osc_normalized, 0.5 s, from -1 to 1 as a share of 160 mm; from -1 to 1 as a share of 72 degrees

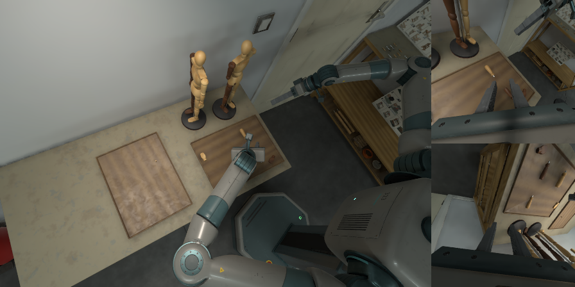R 598 -319 134, 39 38 -84, 13 88 46, 37. L 537 -43 139, 10 -67 -74, -75 -54 39, 36. Base. Camera 530 405 1028, 14 -35 -93, -73 -66 14

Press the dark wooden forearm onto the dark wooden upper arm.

[0.000, -0.003, -0.001, 0.000, 0.000, 0.000, 0.42, -0.210, -0.174, -0.176, 0.343, 0.117, 0.248, 0.44, 0.000, 0.000, 0.000]
